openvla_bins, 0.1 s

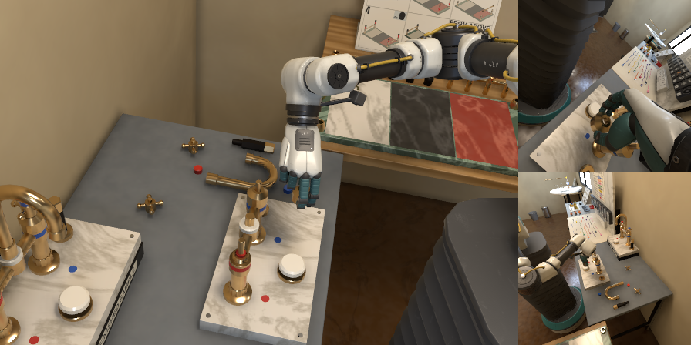R 86 39 1081, -8 72 69, 3 69 -72, 34, tips 15 22 124, 24 70 125, 6 71 125, -10 42 56, -22 42 51. Base. Camera 938, 8 -72 -69

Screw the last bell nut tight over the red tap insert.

118 121 119 128 129 129 50 128 128 128 128 128 128 128 128 128 128 128 128 128 128 128 128 128 128
